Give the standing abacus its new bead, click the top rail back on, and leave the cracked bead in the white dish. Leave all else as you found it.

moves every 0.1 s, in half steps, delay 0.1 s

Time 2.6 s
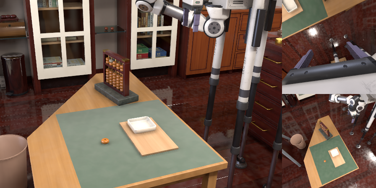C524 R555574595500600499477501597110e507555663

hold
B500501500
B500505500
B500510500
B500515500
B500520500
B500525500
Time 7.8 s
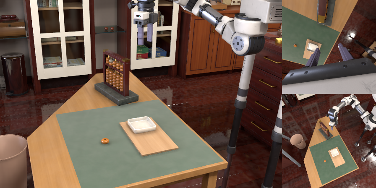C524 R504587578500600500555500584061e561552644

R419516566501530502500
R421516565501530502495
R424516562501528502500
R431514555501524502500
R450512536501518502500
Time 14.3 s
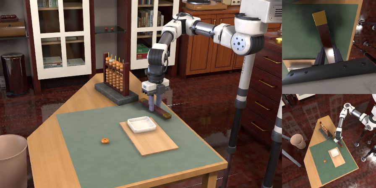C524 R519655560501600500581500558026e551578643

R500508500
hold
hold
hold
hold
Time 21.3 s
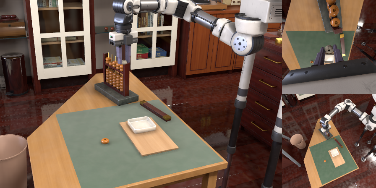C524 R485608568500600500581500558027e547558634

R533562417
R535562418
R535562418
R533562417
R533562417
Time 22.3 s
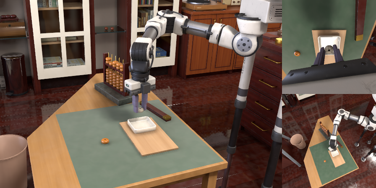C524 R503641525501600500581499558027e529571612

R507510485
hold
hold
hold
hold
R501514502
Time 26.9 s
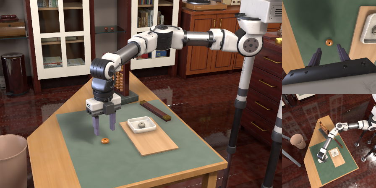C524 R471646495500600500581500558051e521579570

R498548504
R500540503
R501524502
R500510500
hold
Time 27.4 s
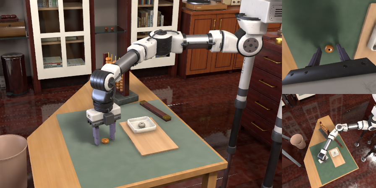C524 R471656496500600500581500558051e521584571

R500500500
R500500500500500500460
R500500500500500500460
R500500500500500500460
R500500500500500500460
R500500500500500500469
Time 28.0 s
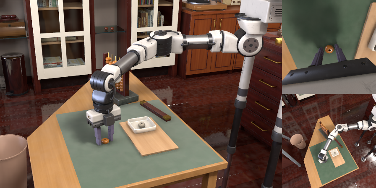C524 R471656496500600500581500558031e521584570

hold
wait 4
R500488500
R500472500
R499452508
R498438521
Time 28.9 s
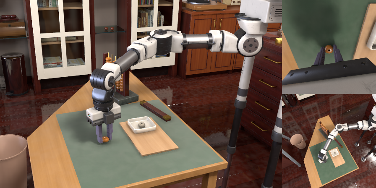C524 R471653496500600500581500558027e521583571

R500436547
R498442573
R496448587
R497452591
R498454593
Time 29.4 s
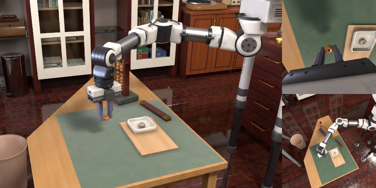C524 R471638511499600500581501558027e522574585

R496454594
R496456594
R496454594
R498454596
R498454593499500498500
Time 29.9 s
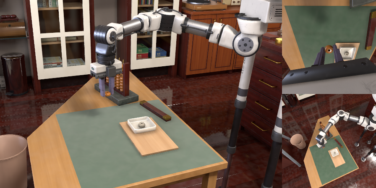C524 R470626536500600500581500558027e528566606

R498454593
R496456594
R496454594
R496454594
R498454593
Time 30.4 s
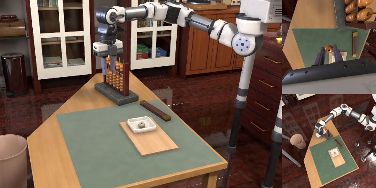C524 R469613562500600500581500558027e537561622

R499456594
R498460596
R497466598500500500500
R496476600
R497486598
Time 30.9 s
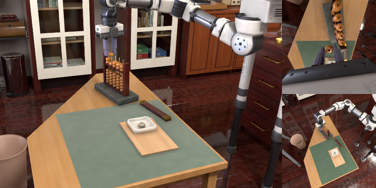C524 R468602588500600500581500558027e546556633

R499506590
R498524576
R498532546
R499528516500500500500
R500516503
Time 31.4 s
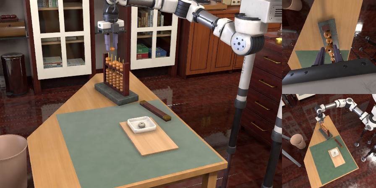C524 R468604609500600500581500558027e552559640

R500506500
hold
hold
hold
R500504500
R500508500
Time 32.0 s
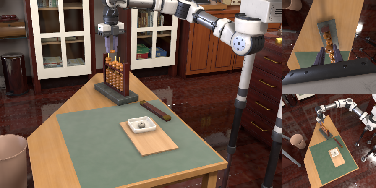C524 R468606609500600500581500558027e552560640

R500510500
R500510500
R500512500
R500512500
R499512498
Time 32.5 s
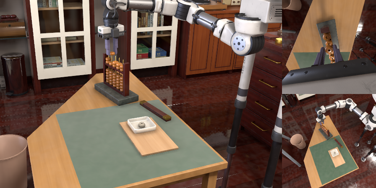C524 R468609609500600500581500558027e552561641

R499510498
R499510498
R499512498
R500512500
R500512500
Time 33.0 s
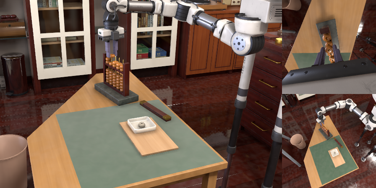C524 R468612609500600500581500558026e552562641

R500510500
R500510500
R500510500
R500512500
R500512500
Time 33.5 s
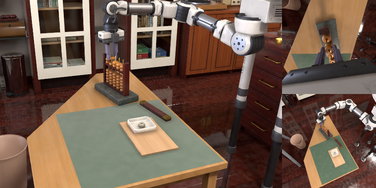C524 R468615609500600500581500558026e552564641

R499512498
R499510498
R500510500
hold
hold
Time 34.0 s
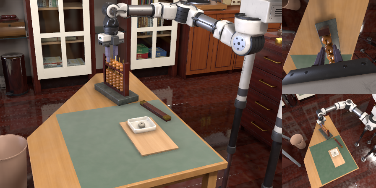C524 R468618609500600500581500558026e552565642

hold
R499500498500500500524
hold
hold
hold
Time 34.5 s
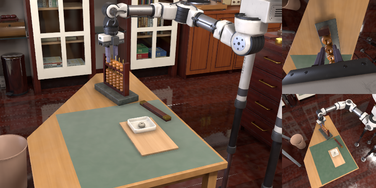C524 R468618609500600500581500558032e552565642

hold
hold
R501494502
R501482502
R500462500
R500444500
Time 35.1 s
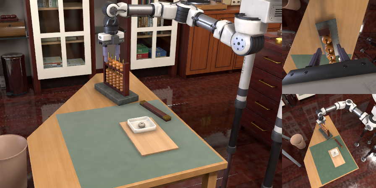C524 R468616609500600500581500558050e552564642

R507436493
R522436476
R544448458
R561468441
R571486431
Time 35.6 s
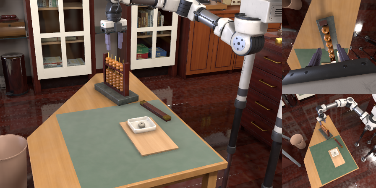C524 R473601604500600500581500558050e554556641

R575498426
R576508428
R576520428
R570536432
R563554437
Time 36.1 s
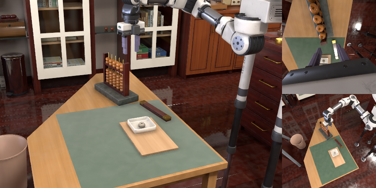C524 R493601585500600500581500558050e560553645

R556570445
R551580451500500500500
R548584453
R546584454
R544582456
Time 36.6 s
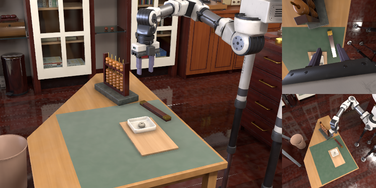C524 R508620570500600500581500558050e559559645

R541576461500502500500
R534560468
R524540478
R512522489
R504508495
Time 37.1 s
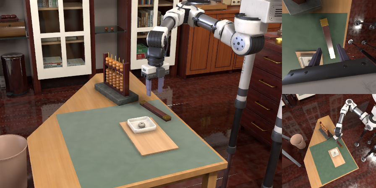C524 R518638561500600500582500557050e553566643

hold
hold
hold
R500512500
R500526500
R499548498e492532499
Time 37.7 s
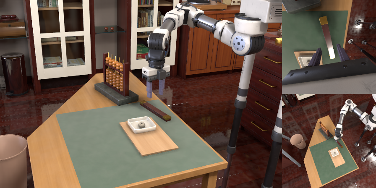C524 R518640560500600500582500557050e553567643

R499564498
R500564497
R500552500
R500534500
R500520500
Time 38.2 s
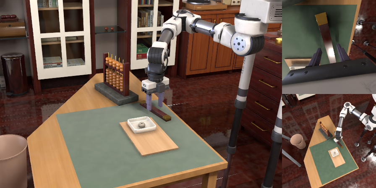C524 R518654560500600500582500558050e551575642

R500510500
hold
hold
R500498500500500500460
R500500500500500500460
R500500500500500500460
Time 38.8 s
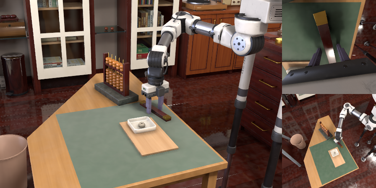C524 R518657560500600500582500557050e550576642

R500500500500500500460
hold
hold
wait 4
R500488500
R500472500
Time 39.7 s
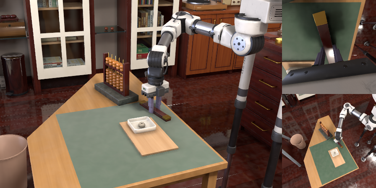C524 R518657560500600500582500558026e550576642

R498450501
R497432502
R493418507
R490408510
R487402512
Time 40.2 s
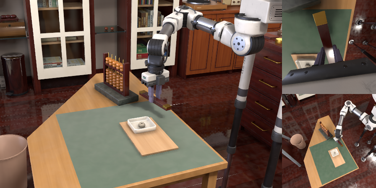C524 R517642561500600500582500558026e553568643

R483400515
R485400516
R485400516
R481402518
R473408524
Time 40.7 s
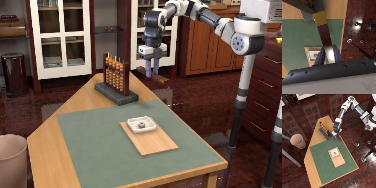C524 R513615564500600500582500557026e558556644

R458430541500498500500
R442456557
R430482568
R426496571500500500500
R424502570
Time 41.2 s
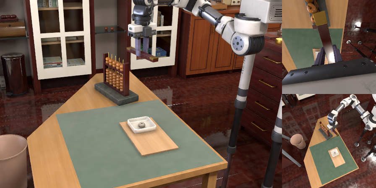C524 R501599577500600500581500558026e560552644

R426504571
R426504571
R426508568
R435518560500500500500
R448528550
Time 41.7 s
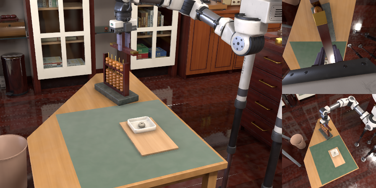C524 R480599596500600500581500558026e556556643

R468532531
R488530511
R498518501
hold
hold
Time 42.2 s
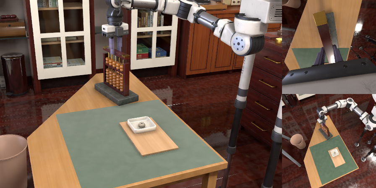C524 R473606603500600500581500558026e554560642

hold
R499504498
R499508498
R499510498
R500508500
R500508500
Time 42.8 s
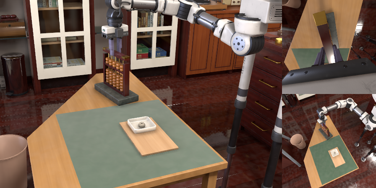C524 R473607603500600500581500558026e554561642

R500510500
R500510500
R500510500
R500508500
R500510500
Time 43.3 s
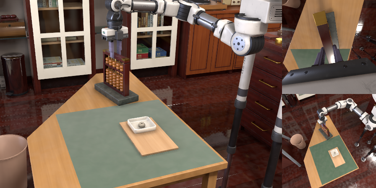C524 R473610603500600500581500558026e554562642

R500514500
R500516500
R498502501500500500500
hold
hold
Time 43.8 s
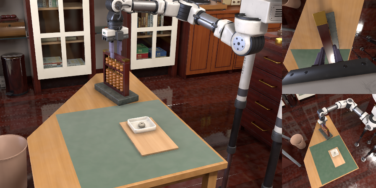C524 R473610603500600500581500558026e554562642

hold
hold
hold
R500498500
hold
R498496501
hold
hold
R500500500
hold
hold
hold
R500500500500500500524
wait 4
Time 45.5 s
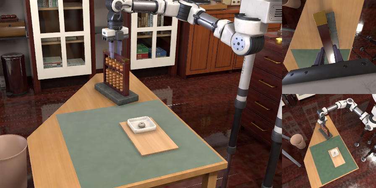C524 R473610603500600500581500558034e554562643

hold
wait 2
R500494500500500500506
R500480500
R502462499499500498522
R507444500
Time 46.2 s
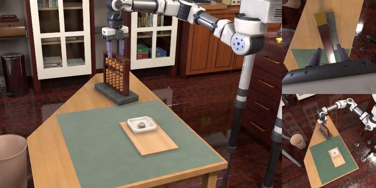C524 R473608603499600500581500558050e554561642

R520430500502500499525
R545424497
R564428496500500500519
R572438497
R566450496500500500507
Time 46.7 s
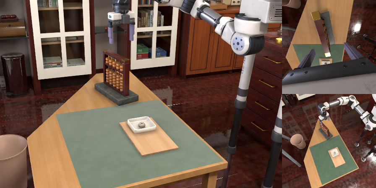C524 R482590602500600500581500558103e560552644

R548464498
R529480499
R512492499
hold
hold
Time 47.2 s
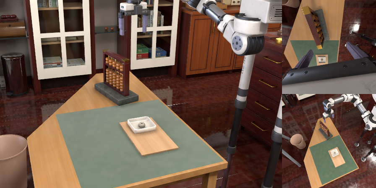C524 R493582601500600500581500558110e567548647

hold
hold
hold
hold
hold
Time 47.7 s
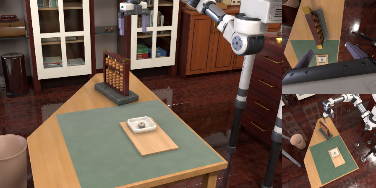C524 R493582601500600500581500558110e567548647

hold
hold
hold
